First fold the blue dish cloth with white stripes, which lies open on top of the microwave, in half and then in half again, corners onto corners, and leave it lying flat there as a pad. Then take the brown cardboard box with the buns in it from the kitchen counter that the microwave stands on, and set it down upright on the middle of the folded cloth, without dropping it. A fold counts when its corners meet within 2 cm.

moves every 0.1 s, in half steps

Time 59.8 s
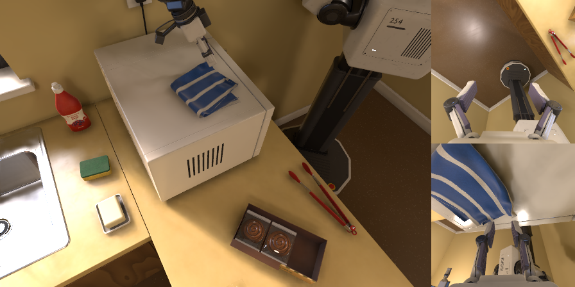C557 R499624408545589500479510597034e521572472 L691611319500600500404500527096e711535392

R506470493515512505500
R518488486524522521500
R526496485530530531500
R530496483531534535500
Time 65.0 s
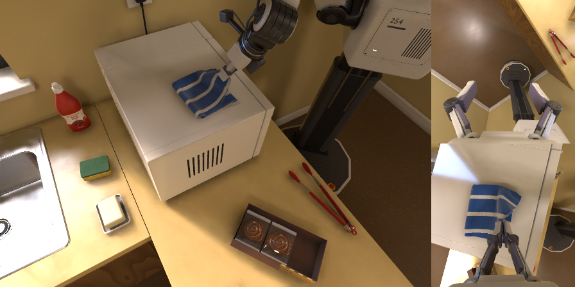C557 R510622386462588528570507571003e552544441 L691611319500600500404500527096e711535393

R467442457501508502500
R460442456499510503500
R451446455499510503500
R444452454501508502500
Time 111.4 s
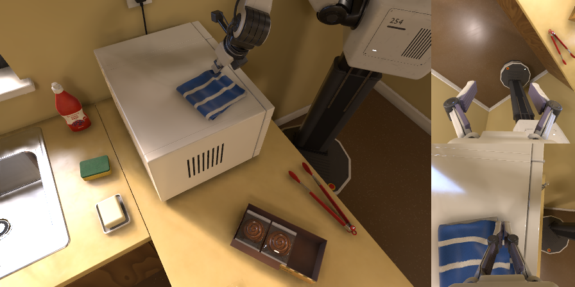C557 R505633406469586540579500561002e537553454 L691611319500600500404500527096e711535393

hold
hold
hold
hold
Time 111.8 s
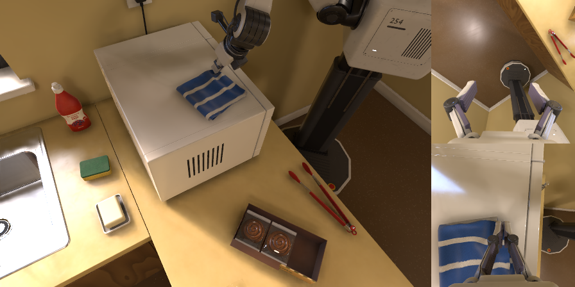C557 R505633406469586540579500561002e537553454 L691611319500600500404500527096e711535393

hold
hold
hold
hold
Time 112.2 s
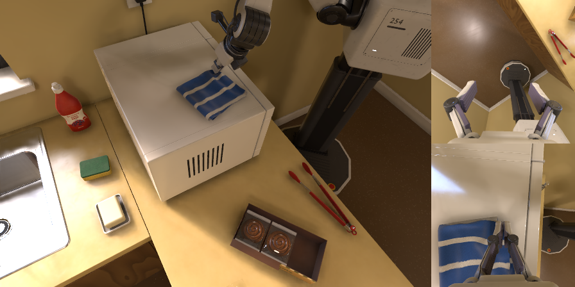C557 R505633406469586540579500561002e537553454 L691611319500600500404500527096e711535393

hold
hold
hold
hold
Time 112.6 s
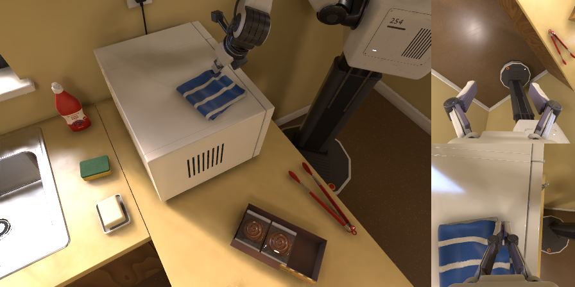C557 R505633406469586540579500561002e537553454 L691611319500600500404500527096e711535393

hold
hold
hold
hold
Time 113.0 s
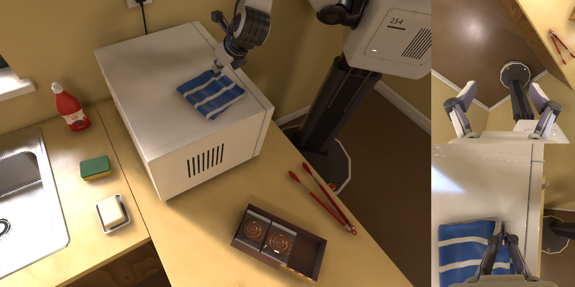C557 R505633406469586540579500561002e537553454 L691611319500600500404500527096e711535393

hold
hold
hold
hold
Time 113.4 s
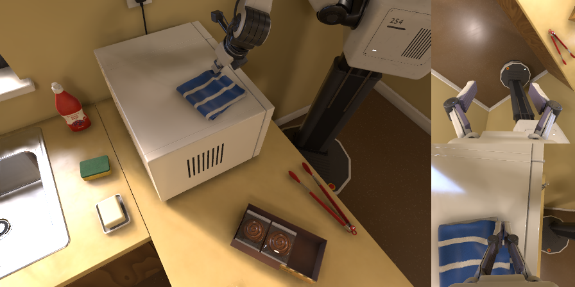C557 R505633406469586540579500561002e537553454 L691611319500600500404500527096e711535393

hold
hold
hold
hold
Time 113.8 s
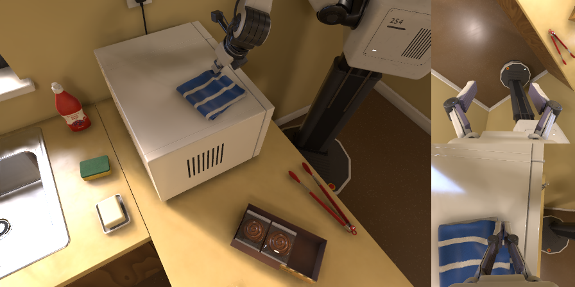C557 R505633406469586540579500561002e537553454 L691611319500600500404500527096e711535393

hold
hold
hold
hold
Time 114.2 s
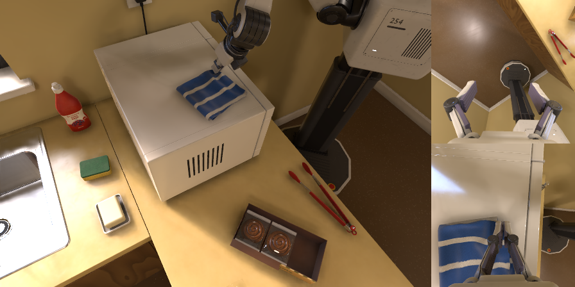C557 R505633406469586540579500561002e537553454 L691611319500600500404500527096e711535393

hold
hold
hold
hold
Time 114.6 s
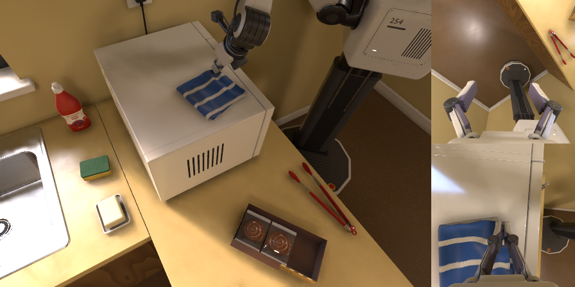C557 R505633406469586540579500561002e537553454 L691611319500600500404500527096e711535393

hold
hold
R500502506
R499506507500500500512
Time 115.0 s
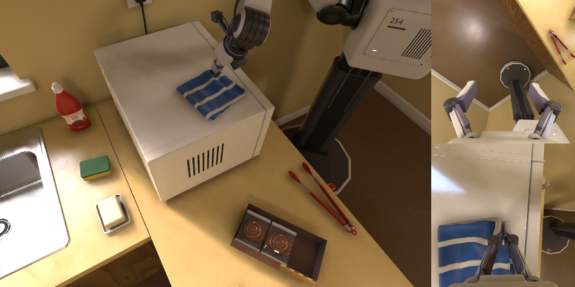C557 R505633406469586540579500561002e537553455 L691611319500600500404500527096e711535393

hold
R502496504500500500521
R503486503
R505476502500500500508
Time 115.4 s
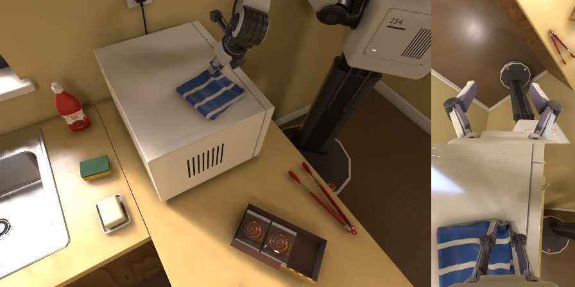C557 R504633406469587540579500561027e536553455 L691611319500600500404500527096e711535393

R505468502
R503462503500500500503
R503466501
R503476501
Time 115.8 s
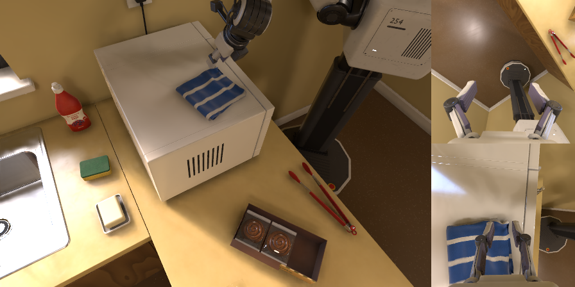C557 R505626406470587540579500561036e538551457 L691611319500600500404500527096e711535393

R503486501
hold
hold
hold
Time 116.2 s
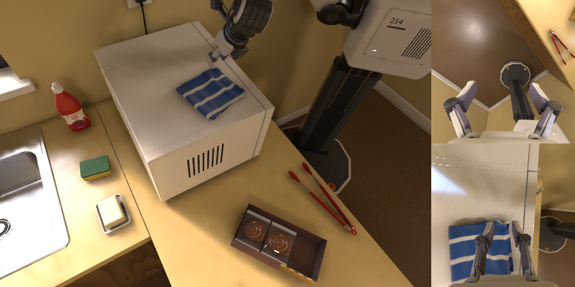C557 R505625406470587540579500561036e539550457 L691611319500600500404500527096e711535393

R520498490495498498500
R537498474491496493500
R552496459487496488500
R557496455484496487500
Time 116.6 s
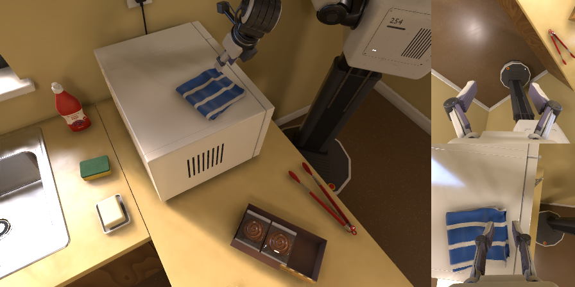C557 R512625400474591533578500563036e543547454 L691611319500600500404500527096e711535393

R552496459485498489500
R540498471488498492500
R521498487493498494500
R507498497
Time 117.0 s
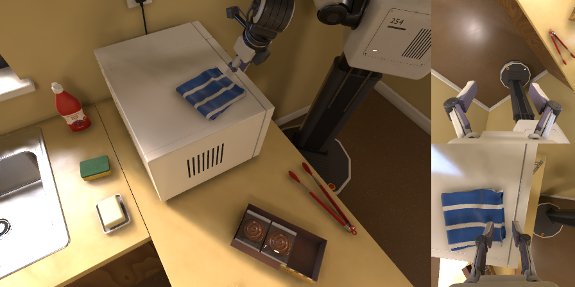C557 R518625394477594527577500564036e548544451 L691611319500600500404500527096e711535393

hold
hold
R510502487487492490500
R518508469479484480500
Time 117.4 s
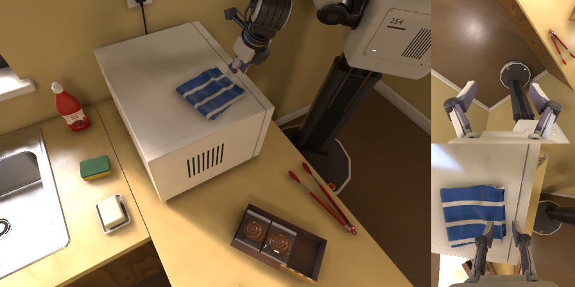C557 R519626392481596521574500567036e547544452 L691611319500600500404500527096e711535393

R520508464475480476500
R517508467476482479500
R511504480484490487500
hold
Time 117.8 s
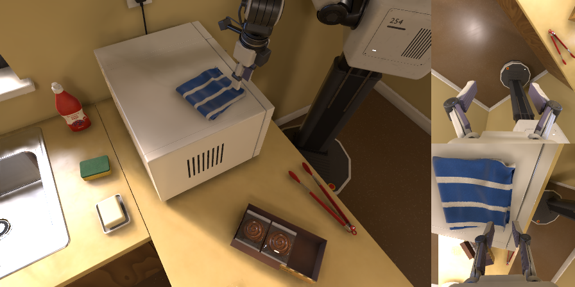C557 R521627387491599508568500574036e544546455 L691611319500600500404500527096e711535393

hold
hold
R503508507490500508497
R505518513483500516500
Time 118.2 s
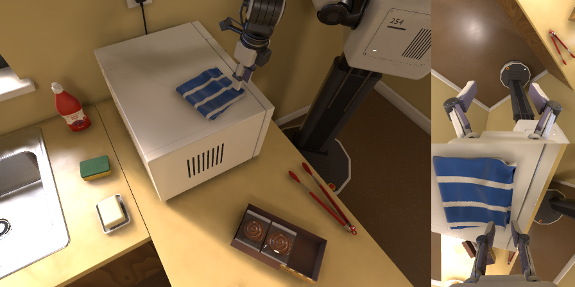C557 R522629387488599503567506574033e543546457 L691611318500600501404500527096e711535393

R506522515479498517500
R505518513483498516500
R506518509489500511500
R506516504
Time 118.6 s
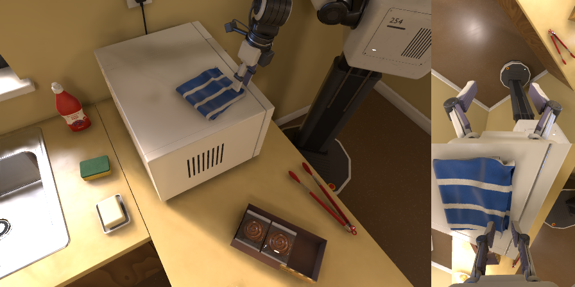C557 R522633389479598493566519573033e540548465 L691611319500600500404500527096e711535393

R504516500
R503514501
R503508503
hold
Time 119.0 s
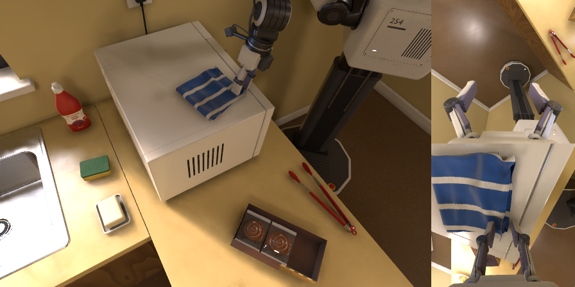C557 R522636389479598493566519573033e539549465 L691611319500600500404500527096e711535393

R503500503500500500492
hold
R500500500
hold
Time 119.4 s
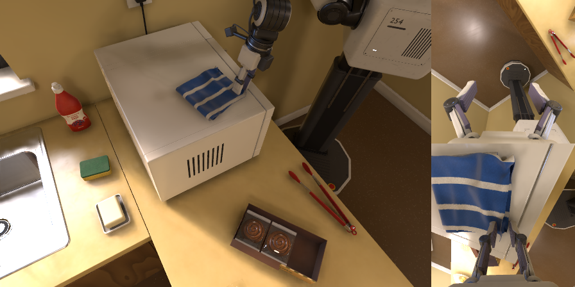C557 R522636389479598494566519573025e539549464 L691611319500600500404500527096e711535393

hold
hold
R503498501498500501491
hold
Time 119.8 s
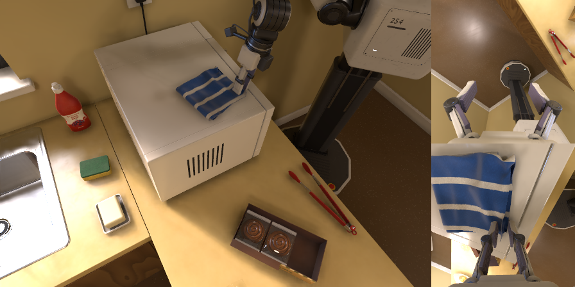C557 R522636389479598493566519573016e538550464 L691611319500600500404500527096e711535393

hold
R503498501500500500500
hold
hold
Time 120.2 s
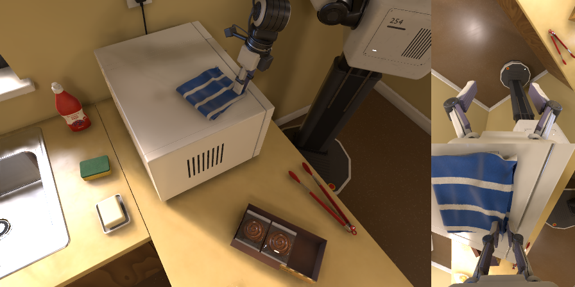C557 R522636389479598493566519573016e538550464 L691611319500600500404500527096e711535393

hold
hold
hold
hold
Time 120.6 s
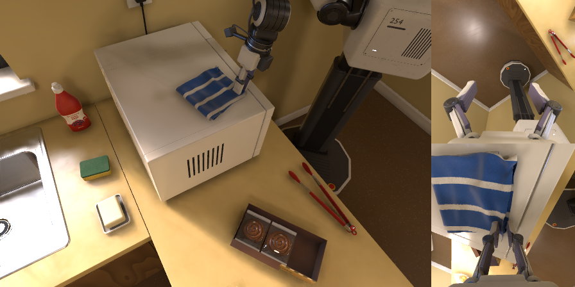C557 R522636389479598493566519573016e538550464 L691611319500600500404500527096e711535393

hold
hold
hold
hold
